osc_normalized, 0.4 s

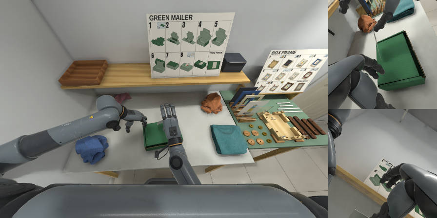R 440 -3 251, 91 18 -38, 37 8 93, 76, tips 16 0 124, 28 92 125, 6 92 125, -17 92 121. L 410 154 164, -14 12 -98, -52 84 18, 75, tips 17 -1 124, 28 -92 125, 6 -92 125, -17 -92 121. Base. Head 0 53. Camera 125 1 714, 60 0 -80, 0 -100 0

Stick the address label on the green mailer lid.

[0.000, 0.000, 0.000, 0.000, 0.000, 0.000, -0.58, 0.000, 0.000, 0.000, 0.000, 0.000, 0.000, 0.000, 0.000, 0.000, 0.000, 0.000, 0.000, -0.001, 0.002, 0.001, 0.000, 0.000, 0.000, -0.56, 0.000, 0.000, 0.000, 0.000, 0.000, 0.000, 0.000, 0.000, 0.000, 0.000, 0.000, 0.000, 0.000, 0.000, 0.000, 0.000, 0.000]
